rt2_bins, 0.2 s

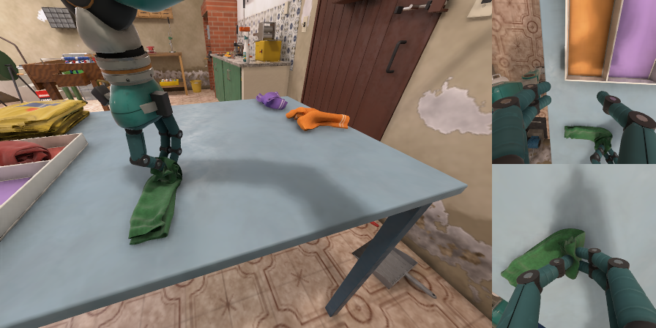R 505 40 49, 12 -2 -99, 84 -53 11, 2, tips 0 -9 143, 12 10 145, -12 10 145. L 398 271 118, 0 0 -100, 100 0 0, 69, tips 0 44 145, 12 -43 147, -12 -43 147. Base. Head -17 34. Camera 193 -26 235, 79 -24 -57, -30 -95 0

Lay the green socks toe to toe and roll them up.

0 122 131 126 120 119 144 255 128 128 128 128 128 128 128 128 128 128 128 128 128 128 128 114 128 128 128 128 128 128 128 128 128 128 128 128 128 128
